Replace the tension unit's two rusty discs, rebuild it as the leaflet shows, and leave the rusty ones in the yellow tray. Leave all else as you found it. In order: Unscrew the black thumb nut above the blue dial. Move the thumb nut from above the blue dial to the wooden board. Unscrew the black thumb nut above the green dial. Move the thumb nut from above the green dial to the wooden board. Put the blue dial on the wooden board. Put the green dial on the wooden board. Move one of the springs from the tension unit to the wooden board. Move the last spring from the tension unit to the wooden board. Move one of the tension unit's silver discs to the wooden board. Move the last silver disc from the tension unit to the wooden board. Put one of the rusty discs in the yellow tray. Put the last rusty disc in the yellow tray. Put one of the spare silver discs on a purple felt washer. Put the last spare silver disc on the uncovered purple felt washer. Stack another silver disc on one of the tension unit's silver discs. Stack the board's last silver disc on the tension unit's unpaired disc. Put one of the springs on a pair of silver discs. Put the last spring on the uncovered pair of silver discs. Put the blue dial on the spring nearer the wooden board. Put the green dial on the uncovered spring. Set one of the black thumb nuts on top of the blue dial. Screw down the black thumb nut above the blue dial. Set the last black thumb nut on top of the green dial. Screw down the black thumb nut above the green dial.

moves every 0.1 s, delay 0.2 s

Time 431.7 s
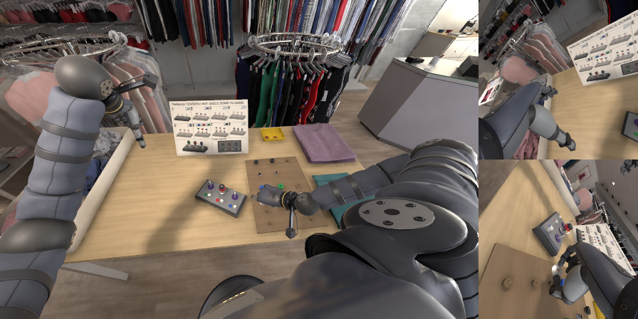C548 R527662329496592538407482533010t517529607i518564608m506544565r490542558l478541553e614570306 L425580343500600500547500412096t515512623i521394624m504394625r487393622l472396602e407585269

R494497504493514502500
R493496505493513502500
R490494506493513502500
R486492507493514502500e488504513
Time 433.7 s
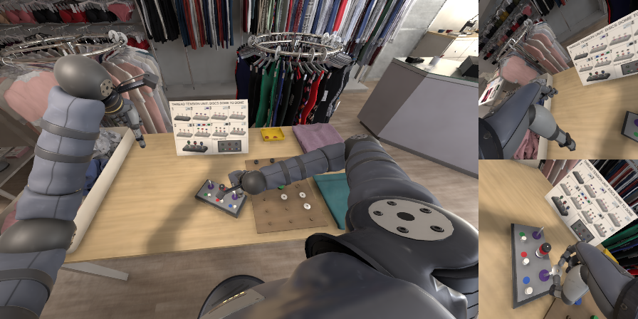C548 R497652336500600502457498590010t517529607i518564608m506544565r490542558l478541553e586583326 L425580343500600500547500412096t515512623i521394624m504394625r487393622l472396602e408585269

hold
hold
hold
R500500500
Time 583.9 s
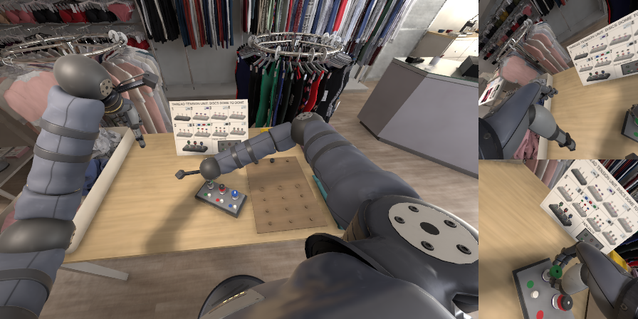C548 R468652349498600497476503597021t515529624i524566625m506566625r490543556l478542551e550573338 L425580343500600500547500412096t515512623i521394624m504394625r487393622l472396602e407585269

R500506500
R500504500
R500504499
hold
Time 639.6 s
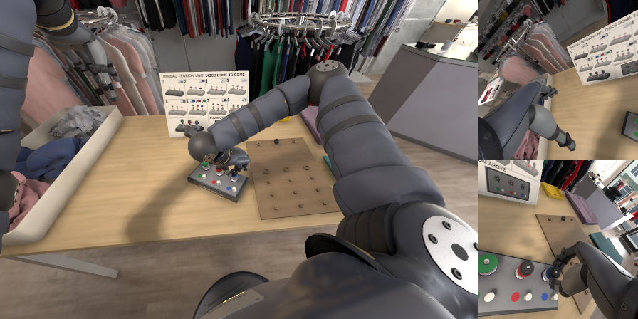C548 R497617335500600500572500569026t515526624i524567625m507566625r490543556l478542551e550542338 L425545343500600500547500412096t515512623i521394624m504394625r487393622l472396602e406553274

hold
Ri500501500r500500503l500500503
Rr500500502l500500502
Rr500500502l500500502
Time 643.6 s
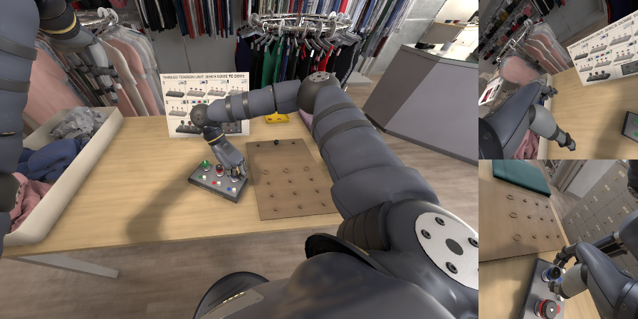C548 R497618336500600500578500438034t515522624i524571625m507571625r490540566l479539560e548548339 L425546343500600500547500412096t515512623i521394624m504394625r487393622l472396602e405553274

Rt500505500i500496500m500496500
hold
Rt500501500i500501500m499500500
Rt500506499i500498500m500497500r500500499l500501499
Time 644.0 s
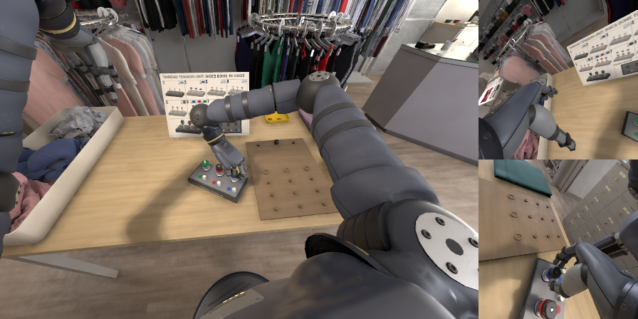C548 R497618336500600500579500438028t515525624i524569625m507568625r490540566l479539560e548548339 L425546343500600500547500412096t515512623i521394624m504394625r487393622l472396602e406554274

Rt500501500i500500501m500500501r500500501
Rt500507498i499496499m500497499r500500499
Rt500499500i500499500m500501500r500500501l500500501
Ri500497500m500498500
Rt500501500i500501500m500500501l501500500
Rt501508498i500497499m500496499r500500498l501500498
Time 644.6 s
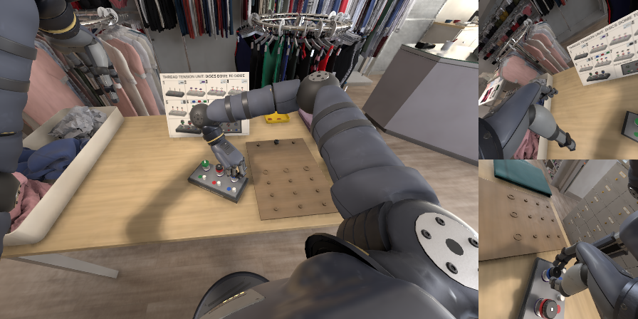C548 R497618336500600500579500438024t515527624i524566625m506566625r490540566l478539560e548548339 L425546343500600500547500412096t515512623i521394624m504394625r487393622l472396602e406554274

Rt501515496i499494498m500494497r500500497
Rt502517495i499493498m500493497r500500497l500500497
Rt502515496r500500497
Rr500500497l500500498
Rr500500497l501501498
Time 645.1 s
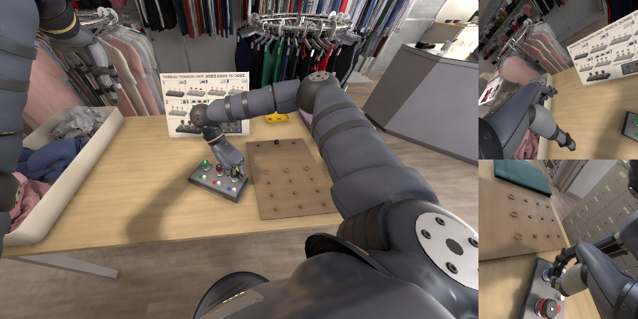C548 R497618336500600500579500438018t515530623i523564624m506563624r490540563l479540557e548548339 L425546343500600500547500412096t515512623i521394624m504394625r487393622l472396602e406554273

R501500499r500500497l501501498
Rl500501498
Rr500501497l500500498
hold
Rt502515496l500501498
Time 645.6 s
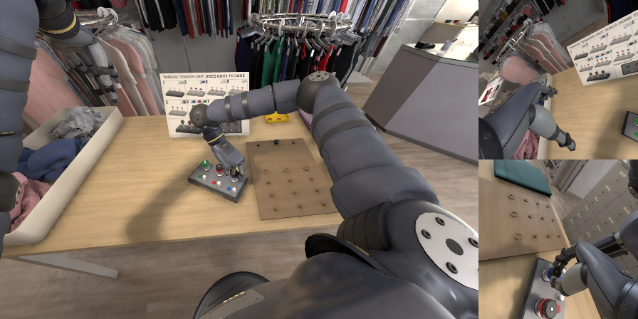C548 R497618336500600500579500438018t515530624i523563624m507563624r490540559l479541554e548548339 L425546343500600500547500412096t515512623i521394624m504394625r487393622l472396602e406554274

R501500500500501500500
R501500500500506500500r499501499
R501500499500513500500
R501500499500522500500
R501500499500530500500e515503500
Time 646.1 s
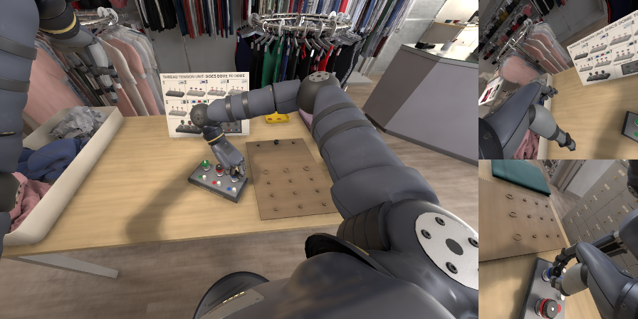C548 R497618336500600500576500435018t515530624i523564624m507563624r490542557l478542551e549548339 L425546343500600500547500412096t515512623i521394624m504394625r487393622l472396602e406554274

R501500499500536500500e521502499
R501500499500540500500e526502498
R501500499499541500500e531502496
R501500499499542500500e532502495
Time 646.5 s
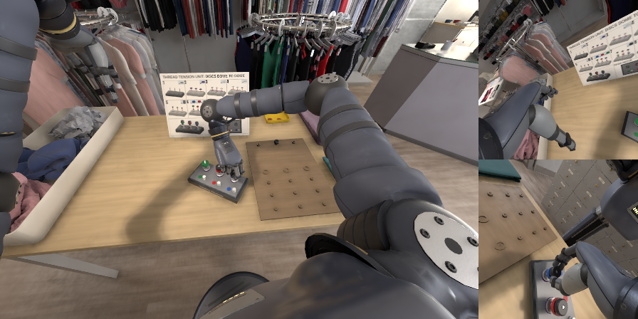C548 R497619336500600501543501410018t515530624i523564624m507563624r490542556l478542551e555549339 L425546343500600500547500412096t515512623i521394624m504394625r487393622l472396602e406554273

R501500499500542500500e535501493
R501500499500541501500e538500490
R501500499500541501500e538500488
R501500499500542500500e535499487
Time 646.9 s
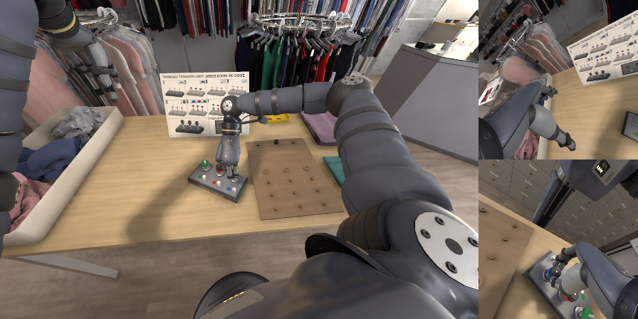C548 R497619336501600500482500402018t515531624i523564624m507563624r490542556l478542551e568550337 L425546343500600500547500412096t515512623i521394624m504394625r487393622l472396602e406554273

R501500499500542500500e535497485
R500500499500541501500e533496484
R500500499500541501500e528494484
R500499499500541501500e524491485
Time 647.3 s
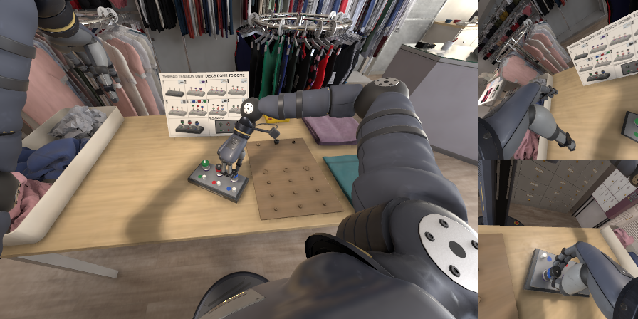C548 R497618336501600500428501431018t514531624i523564624m507564624r490542556l478542551e584549332 L425546343500600500547500412096t515512623i521394624m504394625r487393622l472396602e406553274

R500500499500538500500e517489488
R500500499500534500500e511491491
R500500499500531501500e510501493
R500500499500530501500e510512495
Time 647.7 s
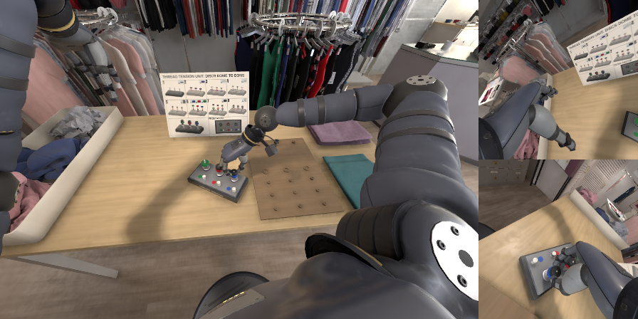C548 R497618336501600500401501485018t515531624i523564624m507564624r490542556l478542551e593545326 L425545343500600500547500412096t515512623i521394624m504394625r487393622l472396602e405553274

R499500499500531500500e508519498
R499500499500534500500e502521501
R500500500500538500500e492514506
R499500500501540500500
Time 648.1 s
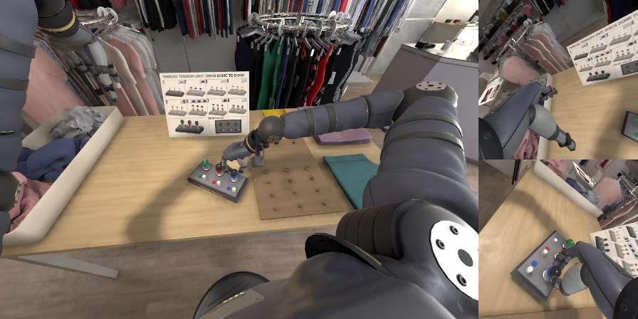C548 R497618335500600499405500531018t514531624i523564624m507564624r490542556l478542551e597548323 L425545343500600500547500412096t515512623i521394624m504394625r487393622l472396602e405553274

R499500500501541500500
R499500501500542500500
R499500501500541499500e459501521
R499500501500541499500e455499520
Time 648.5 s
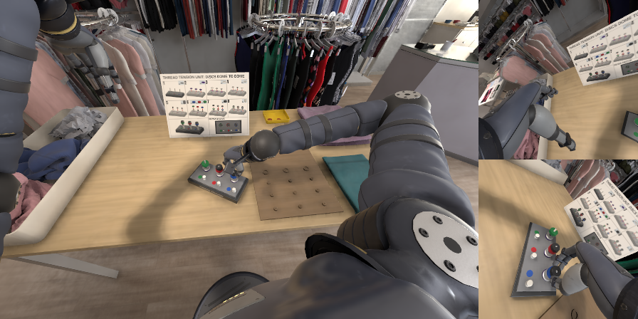C548 R497619335499600500439500579018t515531624i523564624m507564624r490542556l478542551e591554328 L425546343500600500547500412096t515512623i521394624m504394625r487393622l472396602e405554274

R500500501500541499500e454497517
R500500501500541499500e454499513
R500500501500542499500e455498510
R500499501500540499500e459488507
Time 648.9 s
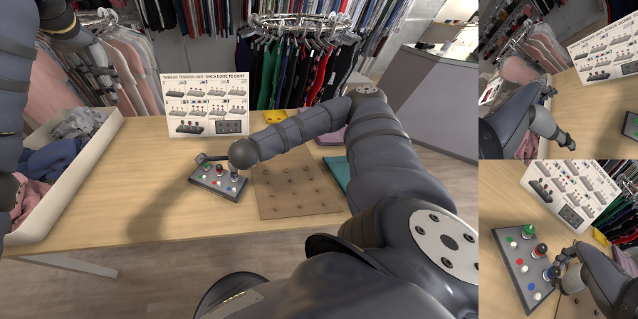C548 R497619335499600499496501600018t515531624i523564624m507563624r490542556l478542551e573554336 L425546343500600500547500412096t515512623i521394624m504394625r487393622l472396602e405554274

R500500501500537498500e461478504
R500500500500532498500t504515495m499496499r500501499e469478501
R500500500500524499500e479483499
R501500501499515500500e488489498
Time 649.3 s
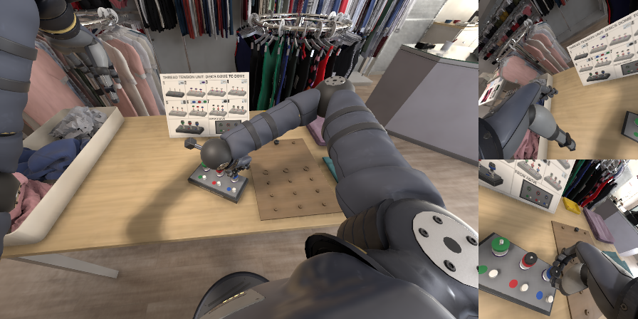C548 R497619335499600500553500585018t515531624i523564624m507563624r490542556l478542551e556549339 L425546343500600500547500412096t515512623i521394624m504394625r487393622l472396602e405554274

R501500501
hold
hold
hold
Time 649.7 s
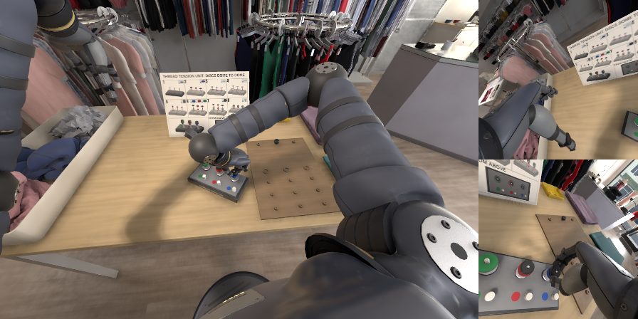C548 R497618335499600500572500569017t516531624i523564624m506563624r490543556l478542551e550543339 L425545344500600500547500412096t515512623i521394624m504394625r487393622l472396602e406553274

Rt501507498i500497499m500498499
Rt500499500i500499500m500499500
Rt500499500i500502500m500502500
Rt500498500i500503500m500503500
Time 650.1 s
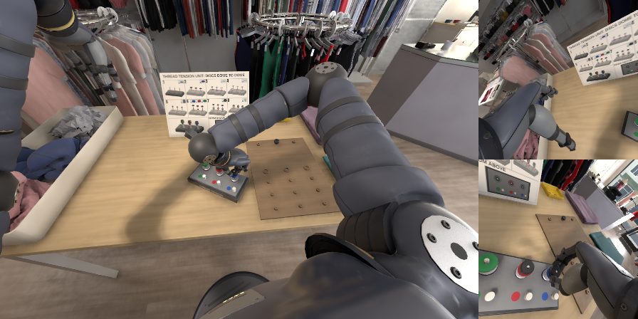C548 R497618335499600500572500569018t516531624i523564624m506563624r490543556l478542551e550543339 L425545343500600500547500412096t515512623i521394624m504394625r487393622l472396602e406553274

Rt500497500i500504500m500505500
Rt500495500i500504500m500505500r500499502l500499502
Ri500503501m500504501r500497503l500498504
Rm500503501r500498506l500499503
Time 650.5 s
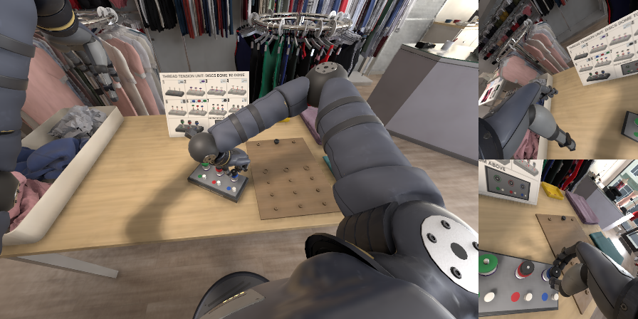C548 R497618335500600500572500569024t515527624i523567624m506566624r490543556l478542551e550543339 L425545343500600500547500412096t515512623i521394624m504394625r487393622l472396602e406553274

Rt500498501i500501501r500499504l501499505
Ri500501500m501501500e497495499
R500500500500496500500t500499500r500500502l501499504e497487498
R500500500500487500500r500500502l500500502e502487498
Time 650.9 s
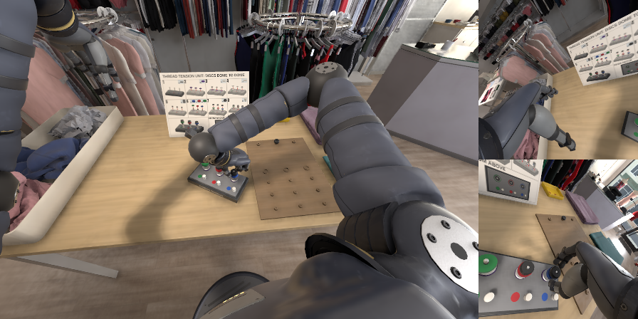C548 R497618335500600500572500569032t515523624i523571626m506570625r490540561l478540555e550543339 L425545343500600500547500412096t515512623i521394624m504394625r487393622l472396602e406553274

R500500499500476500500r500500502e511491498
R501500499500466500500r500500502e523497498
R501499500500458500500r500500502
R501499501500453500500
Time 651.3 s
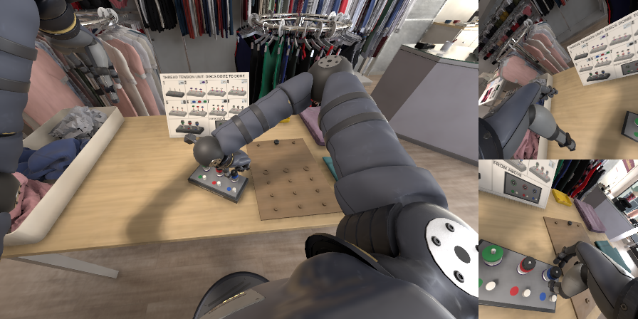C548 R497619336500600500557500582034t515522624i523571625m507571625r490540564l479539559e552539338 L425546343500600500547500412096t515512623i521394624m504394625r487393622l472396602e406554274

R501500500500450500500
R500500499500449501500
R500499499500449501500
R501499500500450501500
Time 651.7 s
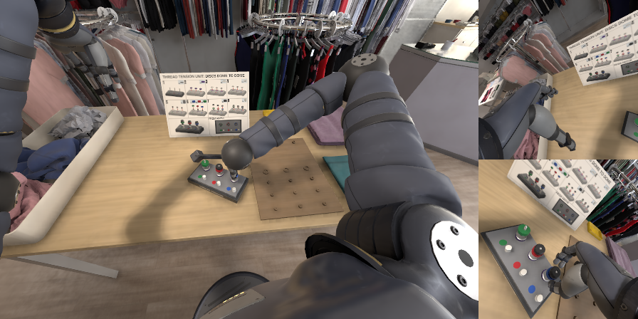C548 R497618336501600500491501600034t515522624i523571625m507571625r490540566l479539559e569539335 L425546343500600500547500412096t515512623i521394624m504394625r487393622l472396602e406553274

R501500500500454501500e538500480
R500500500500460501500e521490485
R499499501499464501500e508484491
R499499501499468500500e500483495
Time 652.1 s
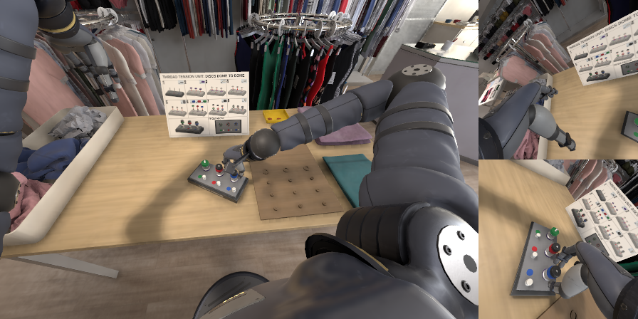C548 R497619335501600500425501566034t515522624i523571625m507571625r490540566l479539559e590541327 L425546343500600500547500412096t515512623i521394624m504394625r487393622l472396602e405553274

R499499502500473501500e498490498
R500499502500476501500e502505500
R500499501500476500500e505518502
R500500500500473500500e504527504
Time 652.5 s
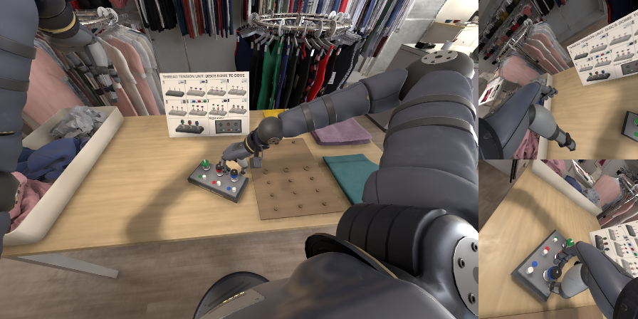C548 R497618335500600500403500523034t515522624i523571625m507571625r490540566l479539559e592534324 L425546343500600500547500412096t515512623i521394624m504394625r487393622l472396602e406553274

R500501500500468500500e501530506
R500500500500464500500
R500500499500459500500
R499500499500454501500
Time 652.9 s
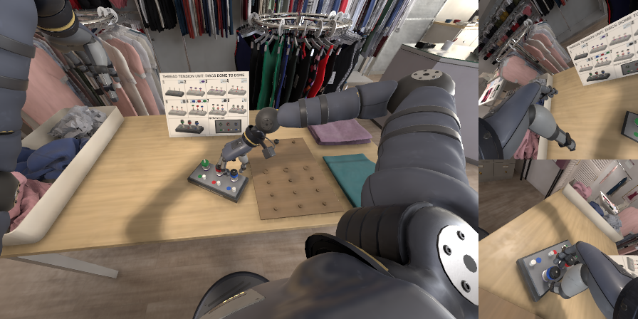C548 R497618336501600500402501482034t515522624i523571625m507571625r490540566l479539559e593544326 L425545343500600500547500412096t515512623i521394624m504394625r487393622l472396602e405553274

R499500499500450500500e464505518
R500500500500449500500e458501518
R499499500500449500500e456501516
R500500500500449500500e456500513
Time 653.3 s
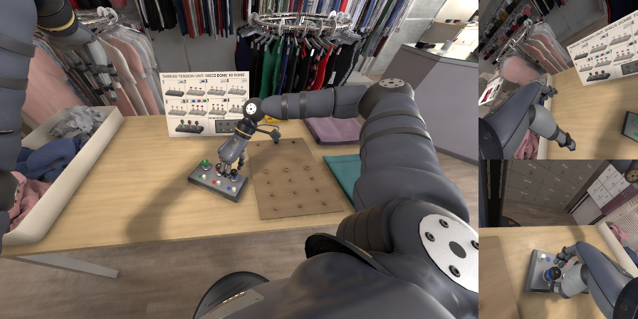C548 R497617335500600500436500423034t515522624i523571625m507571625r490540566l479539559e581549333 L425545343500600500547500412096t515512623i521394624m504394625r487393622l472396602e406553274

R501501500501449499500e456499510
R500501501501450499500e458498507
R500501501501452499500e464497504
R500501501501454499500e469496502
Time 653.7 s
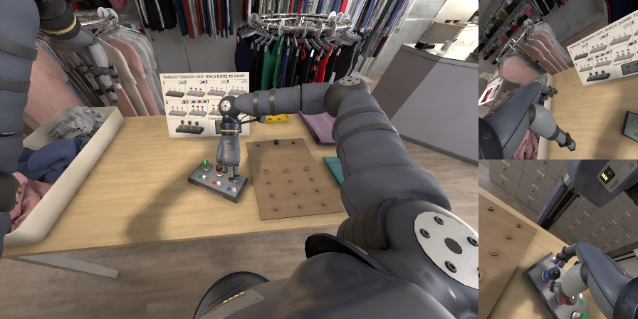C548 R497618335499600499508499400034t515522624i523571625m507571625r490540566l479539559e563550338 L425546343500600500547500412096t515512623i521394624m504394625r487393622l472396602e405554274

R501500501501462499500e478495500
R501500500501472500500
R501500500501484500500
R500499501501494500500
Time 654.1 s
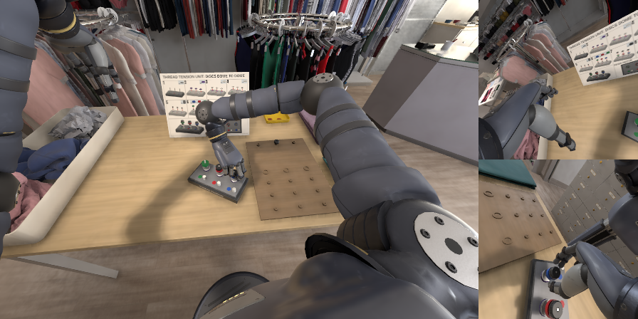C548 R497618335500600499568499427034t515522624i523571625m507571625r490540566l479539559e550548339 L425545343500600500547500412096t515512623i521394624m504394625r487393622l472396602e406553274

hold
Ri500499500
Rt500504500i500495500m500496500
hold
Rt500502500i500499500m500499500
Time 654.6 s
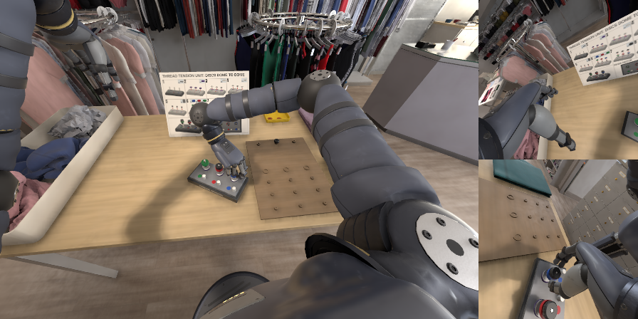C548 R497617336500600500578500438034t515522624i523571625m507571625r490540566l479539559e548547339 L425545343500600500547500412096t515512623i521394624m504394625r487393622l472396602e406553274

Rt500508499i500497499m500497499r500500499l500500499
Rt500502500i500498500m500499500r500501500l501500500
Rt501507498i500495499m499496499r500501498l500500499
Rt501510497i499495499m499495499r500500497l501500497
Rt501513496i499494498m500494498r500500497
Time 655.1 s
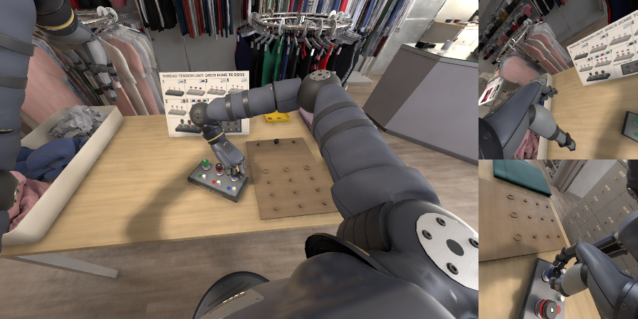C548 R497617336500600500578500438023t515528624i523566625m507566625r490540565l479539559e548547339 L425545343500600500547500412096t515512623i521394624m504394625r487393622l472396602e406553274

Rt501513496r500500497
Rt501514496i499493498m500495498r500500497l500500498
Rl500500498
R500500499m500494498r500501497l500500498
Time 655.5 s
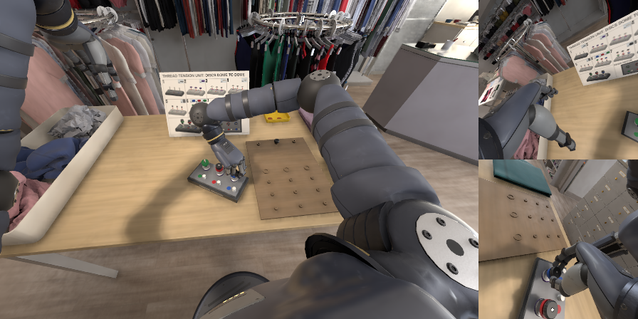C548 R497617336500600500578500438018t515530623i523563624m506563624r490540562l479539556e548547339 L425545343500600500547500412096t515512623i521394624m504394625r487393622l472396602e406553274

Rl500501498
Rr500501497l500501498
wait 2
R500500499500507500500r500501499l500501499
R500500499500515500500
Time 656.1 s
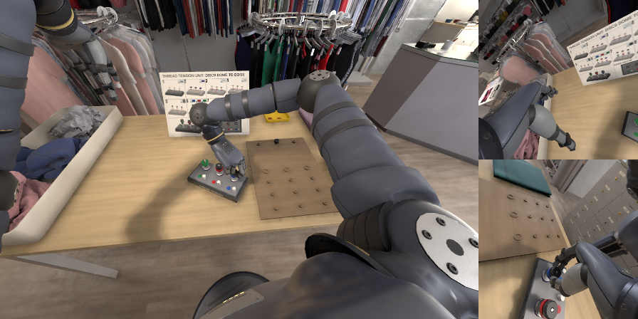C548 R497617336500600500578500438018t515530623i523563624m506563624r490541557l479541552e548547339 L425545343500600500547500412096t515512623i521394624m504394625r487393622l472396602e406553274

R500500500500524500500
R500500500500531500500e516501500
R500500500500536500500e521500499
R500501500500540500500e526502498
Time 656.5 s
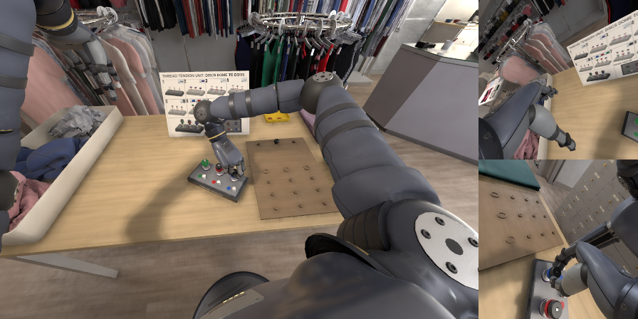C548 R497617336500600500563500422018t515530623i523563624m507563624r490542556l478542551e551549339 L425545343500600500547500412096t515512623i521394624m504394625r487393622l472396602e406553274

R500500499500541500500e531503496
R500500499500540501500e534501494
R500500500500540501500e535501492
R500500500500541500500e536500490
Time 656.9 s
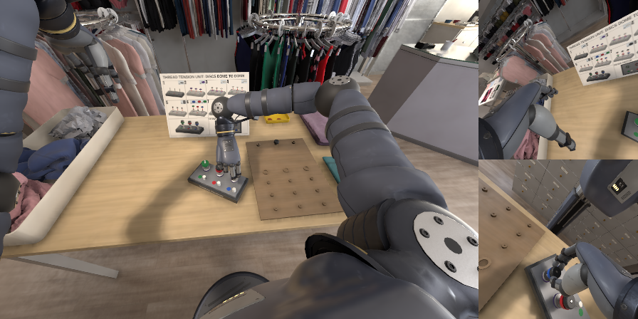C548 R497618336501600500509500400018t515530623i523563624m507563624r490542556l478542551e562550338 L425546343500600500547500412096t515512623i521394624m504394625r487393622l472396602e405553274

R500500500500541500500e535499489
R500500500500540501500e535498487
R500500500500540501500t503514496m499495498r499501499e534497485
R500500500500541500500e529496485
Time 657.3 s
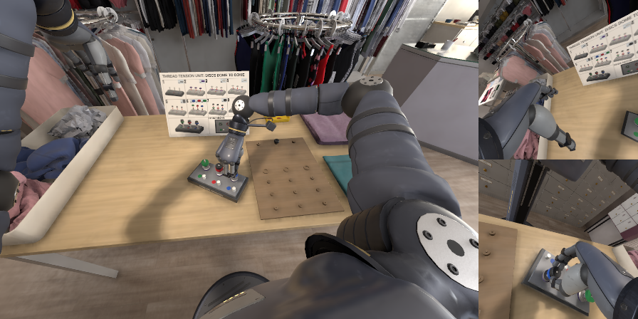C548 R497618336501600500449500414018t515530623i523563625m507563624r490542556l478542551e577550334 L425545343500600500547500412096t515512623i521394624m504394625r487393622l472396602e406553274

R500500500500541500500e526493485
R500500500500540500500e522490486
R500500500500536500500
R500501499500532500500
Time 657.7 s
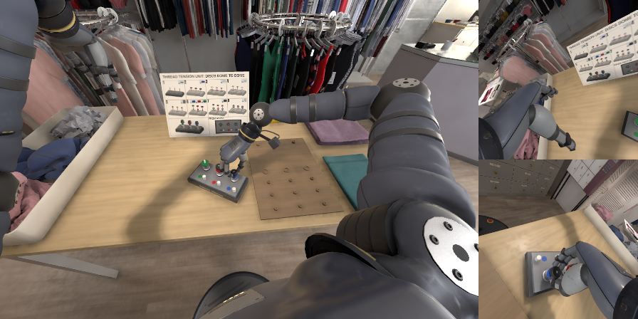C548 R497618336500600500408500460018t515530623i523563625m506563624r490543556l478542551e590547328 L425546343500600500547500412096t515512623i521394624m504394625r487393622l472396602e405553274

R500501499500531500500e509503494
R500501499500531500500e509515496
R500501499500532500500e504521499
R500501499500535499500e499520503
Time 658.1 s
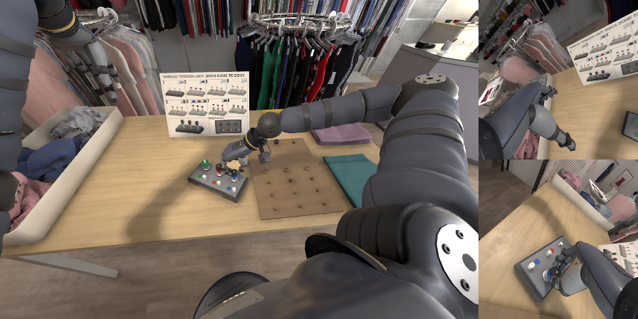C548 R497618335500600500401500510017t515530623i523563625m506563624r490543556l478542551e596545324 L425545343500600500547500412096t515512623i521394624m504394625r487393622l472396602e406553274

R500501500500539499500
R500501500500541500500
R500501501500541500500
R500501501500541499500e464503520
